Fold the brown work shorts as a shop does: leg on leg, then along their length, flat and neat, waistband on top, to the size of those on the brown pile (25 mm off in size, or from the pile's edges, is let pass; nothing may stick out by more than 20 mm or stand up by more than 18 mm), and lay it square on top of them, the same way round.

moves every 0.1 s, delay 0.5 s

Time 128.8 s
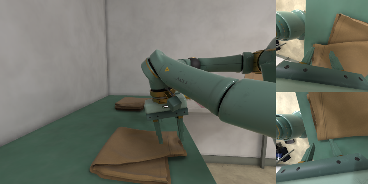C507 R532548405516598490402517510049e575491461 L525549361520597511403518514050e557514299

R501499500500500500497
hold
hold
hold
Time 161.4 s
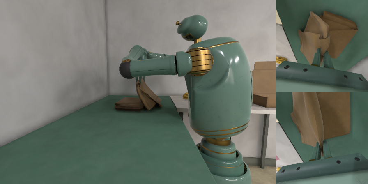C507 R513517568500600500402500520010e580472592 L505518526507594534402500520011e490494442

R490507502499500500500 L490506501498500500500
R488508502499500499500 L489508502498500499500
R488509501499500499500 L488509502497500499500
R487510501499500499500 L487510502497500500500
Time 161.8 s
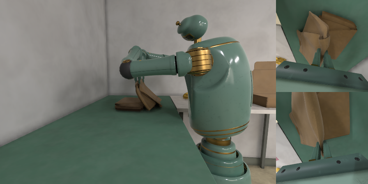C507 R510520569501600499402501520010e578473591 L502520527508594532402502520011e491495443

R487510502 L487509502498500500500
R487511502499500499500 L487510501498499499500
R487511502498500499500 L487511502498500499500
R487512502498500499500 L487513502498500499500
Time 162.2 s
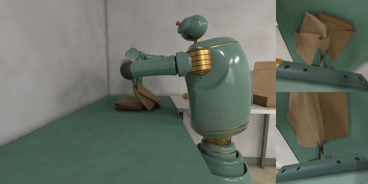C507 R506523570503600497402503520010e573475589 L497523528509596528402504520011e492496445

R487513502499500499500 L487513502498500499500
R487513502499500499500 L487513502498500499500
R487513502499500499500 L488513502498500499500
R487513502499500499500 L488513502498500499500
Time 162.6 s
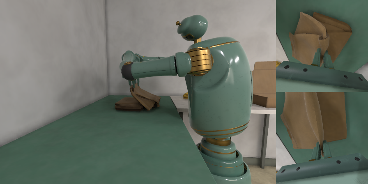C507 R500528571505600495402506520010e568478586 L492528529511596524402506520011e493497447

R488512502499500499500 L488513502498500500500
R488512502499500499500 L488512502498500500500
R488512501499500499500 L489512502498500499500
R489512501499500499500 L489511501498500499500
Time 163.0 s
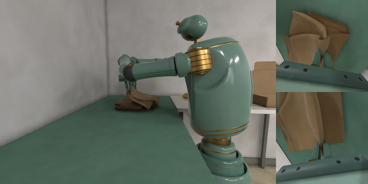C507 R495534572507599493402508520010e562481581 L486534530513597521402509520011e495499451

R490512502499500499500 L490511502
R490510502 L491510502499500500500
R491510501499500500500 L491510501499500499500
R492510501 L492509501
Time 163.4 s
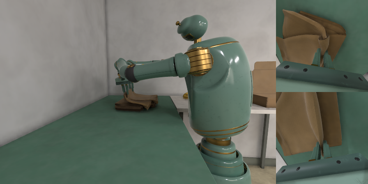C507 R489540573509599491403511520010e555484575 L481540531515597517403511520011e498499455

R493509501 L493509501
R494508501501500500500 L495508501
R495507501 L495507501500500501500
R496505500
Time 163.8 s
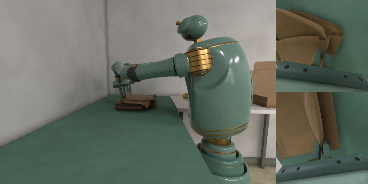C507 R485545574511599489403513519010e549487567 L476545532517597515403514520011e501498461

L498502500500500501504
hold
hold
hold
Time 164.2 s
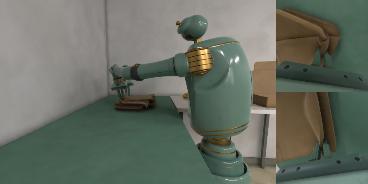C507 R482549574512599488403514519010e544490558 L474549532518597515403515520011e504498464

hold
hold
hold
hold
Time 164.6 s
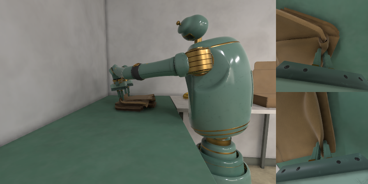C507 R482549574512599489403514519010e543490556 L474549532517597515403514520008e504498464

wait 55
R498501501500500502500 L497500500500500502500
R496499501 L496498501500500503500
R495498502500501503500 L495497501500500504504
R494498501501501504500 L494497500500500504500
R494499502501500505500 L494498501501500505500
R494500502501500505500 L494499501501500505500
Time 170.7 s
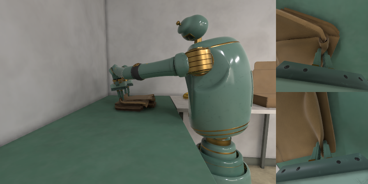C507 R482549574511599489403513519010e544490558 L473549532517597515403514520008e504498464

R494500501501500505500 L494500500501500505504
R493500501500500505500 L494500501501500505500
R493500501500500505500 L494501501501500504500
R494501501501500505500 L494502501500500504500
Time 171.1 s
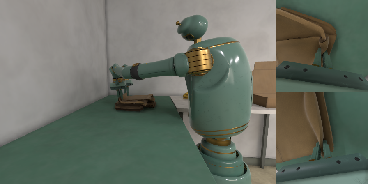C507 R480548575507599490402509520010e546489561 L471548533511598515402508520007e503497463

R495502501501500504500 L495503501500500504500
R496503501500500503500 L496503501501500503500
R497503500
hold
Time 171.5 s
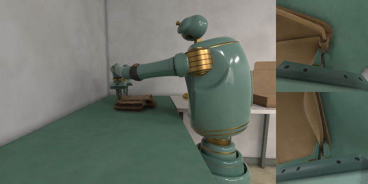C507 R477548576500600490402502520010e547489564 L469548534505598517402501520007e502498462

L499501500
hold
hold
hold
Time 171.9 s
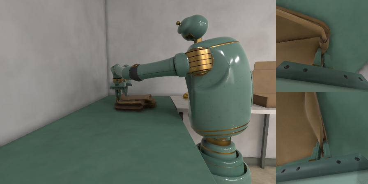C507 R476548576497600491402498520010e548489565 L467549534501598517402498520007e502499461

R499502501500500500515 L499500500500500500518
R499501501500500500528 L499499500500500500531
R498500500
R500497500501500501504 L501497500500500501504
R501495500 L502495500
R501494500 L501493500500500500500
R501487499 L501488499500500499500
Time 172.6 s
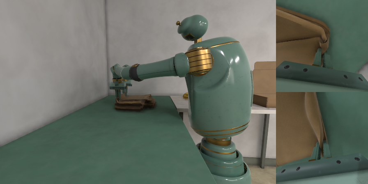C507 R476549576497600491402499520013e548490565 L467549534501598517402498520019e502498461

R502481499 L501482498
R502479499 L502480498
R502481499500499500500 L502483498
R503488498501496500500 L503489498
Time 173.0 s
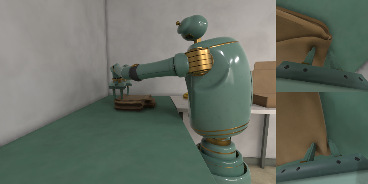C507 R475548576496600492402498520042e548489565 L467547534501599517402497520042e502498461

R505493498501492500505 L504493497
R507496498501490499500 L505496496
R508496497501490499504 L507497496
R510496497500490500500 L509498495500500499500
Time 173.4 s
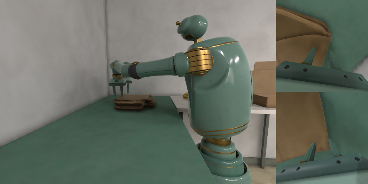C507 R476540576496600492402498520042e549484566 L467540533501598517402498520042e501495461

R512496497500489500503 L510497494
R514496496501489499500 L512497493
R515497495501489499503 L512498492499500499505
R516498495501488500500 L513499492
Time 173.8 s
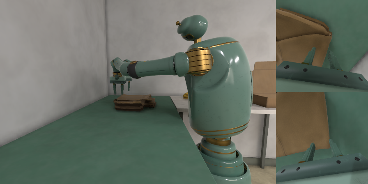C507 R478537575498600493400498508047e551482569 L469538532501598517402498520042e499495458

R517498496500488500500 L514499493
R517498496500487499500 L513499493
R516499495501487499505 L512499493500500499500
R516499495501487499500 L511500494
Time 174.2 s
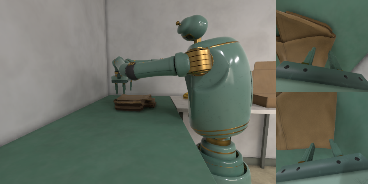C507 R483536573499600494400499492052e556481575 L473537529502598517402498520043e496497453

R515500495500487500500e511502510 L511500494500500499503
R515500496500487500500 L511500494
R515500496501487500505 L511500494
R515499495501487500500 L510500495
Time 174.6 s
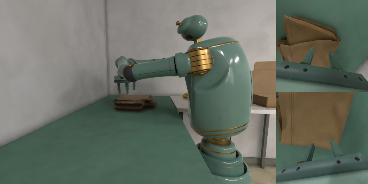C507 R489535571500600495404499473057e562479581 L478536526502599517402499520047e494499448

R515499495500487500500 L510500495500500500503
R515500495500487500500 L510500495500500500497
R515500496500487500504 L510500495
R515500496500487501500 L509501495
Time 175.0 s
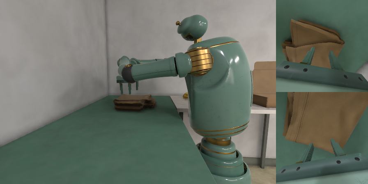C507 R495536569501600496411499455062e567479585 L483536524503598517402500519047e492500445

R515500495500487501503 L509501495
R515500496501488500500 L509501495
R514500496501488500500 L509501495
R514501496500488500500 L508502495
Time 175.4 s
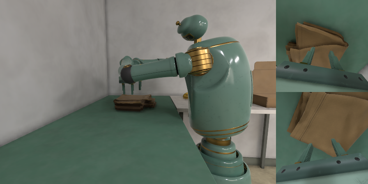C507 R502536567501600497421499438066e571479588 L487537522503598517402499519047e491501442

R514501496500488500504 L508502496499500500504
R514501496500489500500 L508502497
R513501495500489500500 L508502497500500500497
R512501496500490500500 L507502496
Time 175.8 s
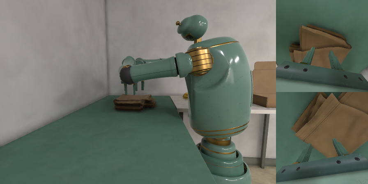C507 R508536566501600498435499424069e576478591 L490537520503598517402499519047e491501440

R512501496501490500503 L506502496
R512501497501490500500 L506502497
R512501497500491500500 L506502497
R511501497500491500500 L506502497
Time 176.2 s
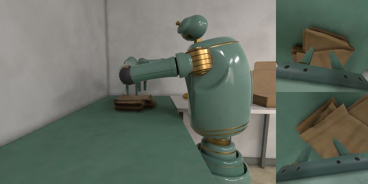C507 R513536564500600498449499414073e580478593 L494538518503599517402499519051e490502438

R510501497500492500503 L506502498500501500505
R509502497500493500500 L505502498
R509502497500493500500 L504502498500500500496e501505500
R509501497500493500500 L504502498
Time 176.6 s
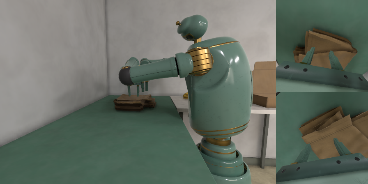C507 R518537562500600499461499408076e582478594 L496539517503599517402499519048e490502437

R507500498500495500500 L504502498
R504500499500497500500
hold
L500499500
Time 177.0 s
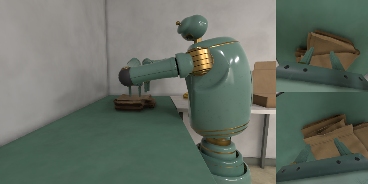C507 R522538561500600499474499404079e586478596 L498541516503599517402499520053e490504436

hold
R501500499
hold
hold
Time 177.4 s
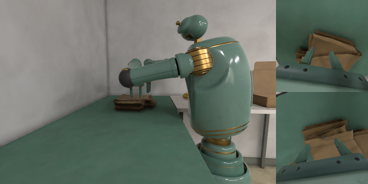C507 R524538560500600499480499402079e587478596 L499541515503599517402499520049e490505436

hold
R501502500 L501502500
R501505499 L501504500
R501508499 L500505500
R501509499 L500506500500500499500
R501510499501500501500 L501507500
R501511499 L501508500
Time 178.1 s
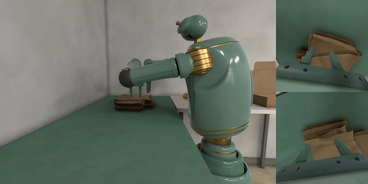C507 R525539560500600499480499402079e587478596 L499542515503599517402499520049e490505436

R501510499 L500508499
R501509499 L500507499
R501508499 L500505500
R501507499 L500504500
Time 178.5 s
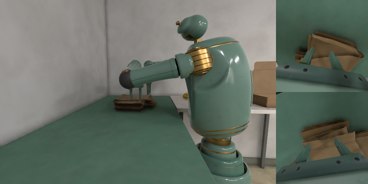C507 R525543560500600500480500402079e587480596 L499544515504599517402500520049e491507436

L501503500
hold
hold
hold
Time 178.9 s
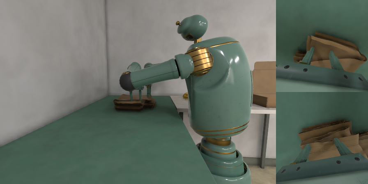C507 R525547559499600500480500402079e587482597 L499548515504598517402500519049e491509436

hold
R501500500 L500500500
R501501500 L500501500
R500502500 L501502499
R500502499 L501502499
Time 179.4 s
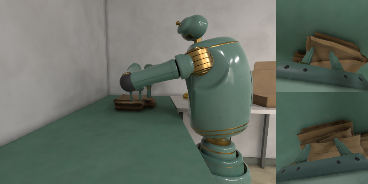C507 R525548559499600500480500402079e586483597 L499548515504598517402500520049e491509436

L500502500
R501501500 L500502500
R501502500 L500502500
R500502500 L500502499
R500502500 L500502500
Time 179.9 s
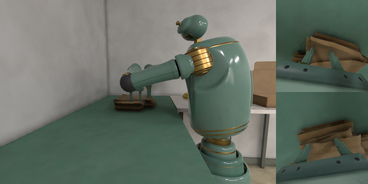C507 R525549559499600500480500402079e586483597 L499549515504598517402500520049e491510435

L500502500
hold
R500501500
hold
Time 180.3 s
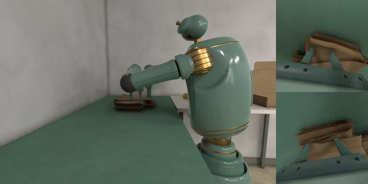C507 R525550559499600500480500402079e586483597 L499550515504598517402500520049e492511435

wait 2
R502500499
R503501499
R504501499
R504500499
R505500499
R506500499
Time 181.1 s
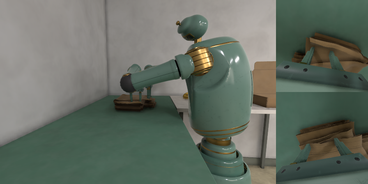C507 R525550559499600500480500402079e586484597 L499550515504598517402500520049e492511435

R507501499
R506500499
R506500499
R506500499
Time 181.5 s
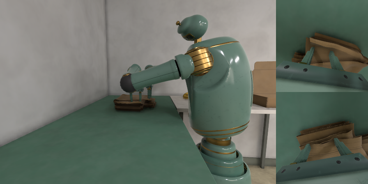C507 R527550559499600500480500402079e588484597 L499550515504598517402500520049e492511435

R506501499
R505500499
R503500499
R502501499
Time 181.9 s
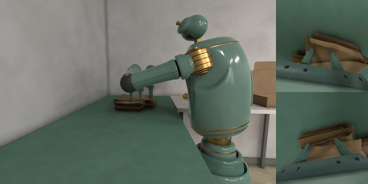C507 R529550558499600500480500402079e589484598 L499550515504598517402500520049e492511435

hold
R501500500
hold
hold
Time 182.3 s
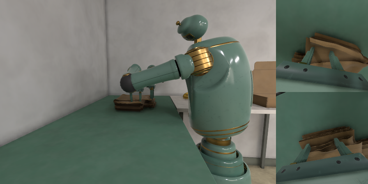C507 R531551558499600500480500402079e591484598 L499550515504598517402500520049e492511435

R500496500500500499503
R500492499500500499506
R499490498
R498490498500499500505
R497490498
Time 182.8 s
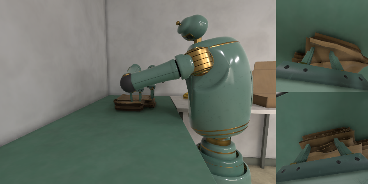C507 R532551558499600500480500402079e591484598 L499550515504598517402500520049e492511435

R495492497500500500507
R491493496
R487494495500500500507
R486495493
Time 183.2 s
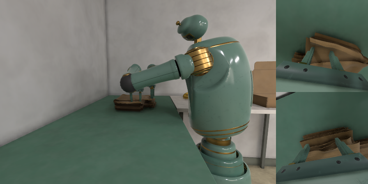C507 R532548558500600500480500402090e590482598 L499550515504598517402500520049e492511435

R487498494500500500506
R489503494
R491508495
R495509497
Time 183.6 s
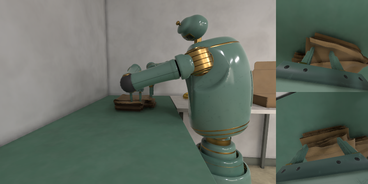C507 R528544556500600500480500402104e587481596 L499550516504598517402500520049e492511435

R499509499
R502508500
R503507500
R502505499
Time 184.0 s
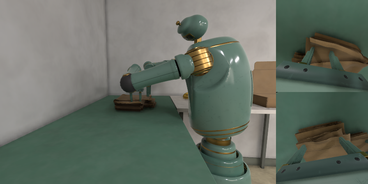C507 R523545554500600500481500402110e581481594 L499550516504598517402500520049e492511435

R501502499
hold
hold
hold
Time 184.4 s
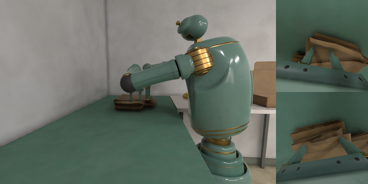C507 R523549553500600500481500402110e581483594 L499550516504598517402500520049e492511435

R501501500
hold
R500502500
R500502500
hold
R501502500
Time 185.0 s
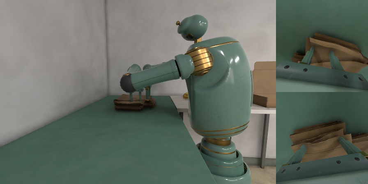C507 R523549553500600500481500402110e581483594 L499550515504598517402500520049e492511435

hold
hold
R500502500
hold
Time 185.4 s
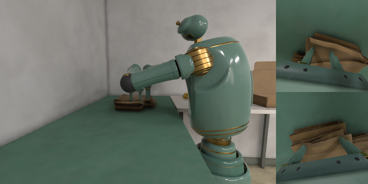C507 R523550553500600500481500402110e581484594 L499550515504598517402500520049e492511435

R501503500
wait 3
R501502500
R502502499
R503503499
R504503499
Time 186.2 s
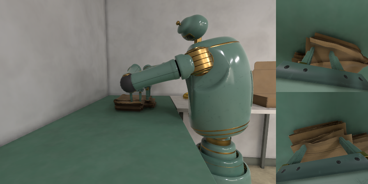C507 R523550553500600500481500402110e581484594 L499550515504598517402500520049e492511435

R504502499
R505502500
R505503500
R504503500
R503502500
R503502500
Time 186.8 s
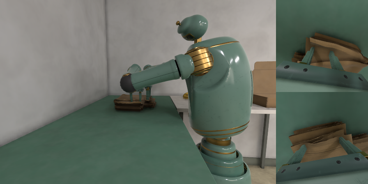C507 R524550553499600500480500402110e582484595 L499550515504598517402500520049e492511435

hold
hold
hold
hold
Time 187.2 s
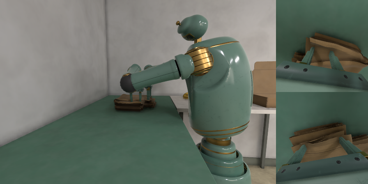C507 R525550553499600500481500402110e582484595 L499550515504598517402500520049e492511435

R503503500
R504503499
R505503499
R505503500
R505502500
R505502499
R505503499
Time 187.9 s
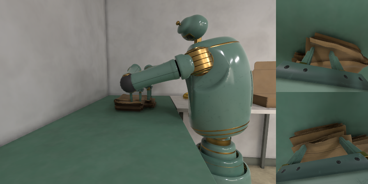C507 R525551553499600500481500402110e583484595 L499550515504598517402500520049e492511435

R504503500
R504502500
R504502500
hold
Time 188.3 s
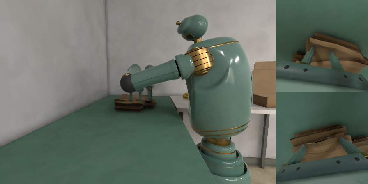C507 R527551552499600500480500402110e584484596 L499550515504598517402500520049e492511435

hold
hold
R502498500501500499500
R502493500
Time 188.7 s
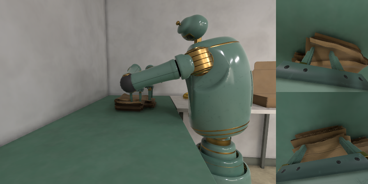C507 R528551552499600500480499402110e585484596 L499550515504598517402500520049e492511435

R501489500501500499500
R498488501501500499500
R493489503
R488490504
R484492506
